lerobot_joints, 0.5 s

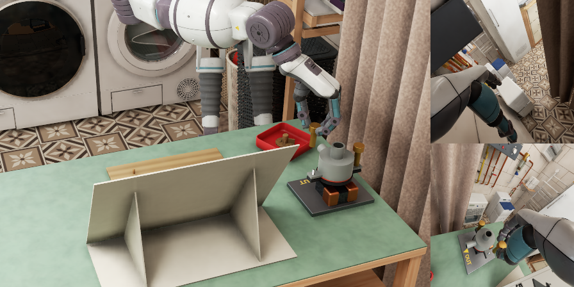R joints 94 22 -71 70 80 -62 -11, 872 36 212, -1 0 -100, 58 82 0, 16, tips 22 40 153, 34 77 155, 9 77 154. L joints 34 46 37 87 49 -95 -27, 573 776 198, 0 0 -100, -100 0 0, 119, tips 21 13 152, 30 -130 154, 6 -130 154. Torso joints 515. Camera 2231 -368 1035, -84 11 -53, 12 99 2
{"right_j1.pos": 94.5, "right_j2.pos": 21.8, "right_j3.pos": -70.9, "right_j4.pos": 70.3, "right_j5.pos": 80.2, "right_j6.pos": -62.4, "right_j7.pos": -10.5, "right_grip.pos": 14, "right_thumb_x.pos": 21.6, "right_thumb_y.pos": 40.3, "right_thumb_z.pos": 152.6, "right_index_x.pos": 33.5, "right_index_y.pos": 76.7, "right_index_z.pos": 154.6, "right_middle_x.pos": 8.7, "right_middle_y.pos": 76.9, "right_middle_z.pos": 154.0, "left_j1.pos": 34.4, "left_j2.pos": 46.1, "left_j3.pos": 36.8, "left_j4.pos": 86.9, "left_j5.pos": 48.8, "left_j6.pos": -95.0, "left_j7.pos": -27.1, "left_grip.pos": 100, "left_thumb_x.pos": 21.4, "left_thumb_y.pos": 13.5, "left_thumb_z.pos": 151.9, "left_index_x.pos": 30.0, "left_index_y.pos": -129.6, "left_index_z.pos": 153.6, "left_middle_x.pos": 5.8, "left_middle_y.pos": -130.1, "left_middle_z.pos": 154.5, "t1.pos": 514.6}

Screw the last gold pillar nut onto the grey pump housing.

{"right_j1.pos": 92.0, "right_j2.pos": 20.2, "right_j3.pos": -72.7, "right_j4.pos": 67.0, "right_j5.pos": 79.7, "right_j6.pos": -58.5, "right_j7.pos": -13.5, "right_grip.pos": 1, "right_thumb_x.pos": 23.4, "right_thumb_y.pos": 58.0, "right_thumb_z.pos": 146.8, "right_index_x.pos": 31.5, "right_index_y.pos": 65.5, "right_index_z.pos": 150.6, "right_middle_x.pos": 8.0, "right_middle_y.pos": 68.9, "right_middle_z.pos": 150.0, "left_j1.pos": 34.5, "left_j2.pos": 46.1, "left_j3.pos": 36.9, "left_j4.pos": 86.8, "left_j5.pos": 48.9, "left_j6.pos": -95.0, "left_j7.pos": -27.2, "left_grip.pos": 100, "left_thumb_x.pos": 21.4, "left_thumb_y.pos": 13.5, "left_thumb_z.pos": 151.9, "left_index_x.pos": 30.0, "left_index_y.pos": -129.6, "left_index_z.pos": 153.6, "left_middle_x.pos": 5.8, "left_middle_y.pos": -130.1, "left_middle_z.pos": 154.5, "t1.pos": 514.3}
